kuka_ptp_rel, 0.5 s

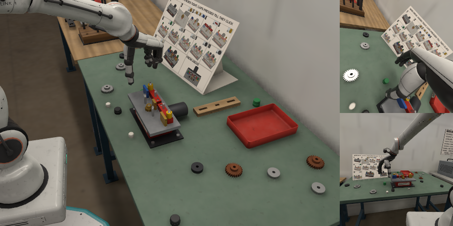R joints -34 0 119 8 30 -30, 483 347 112, 0 0 -100, 70 71 0, 111, tips 22 2 177, 33 135 178, 9 135 178, -14 57 94, -30 55 85. Torso joints 392. Base. Camera 358 -676 755, 17 75 -64, 98 -22 0

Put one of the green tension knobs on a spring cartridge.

PTP_REL {A1 0.13, A2 0.87, A3 1.08, A4 1.92, A5 -2.14, A6 -1.00}
GRIP(68.5)
SET_thumb({thumb_x 0.0, thumb_y 19.2, thumb_z 0.2})
SET_index({index_x -0.1, index_y -20.6, index_z 0.0})
SET_middle({middle_x -0.1, middle_y -19.6, middle_z 0.2})
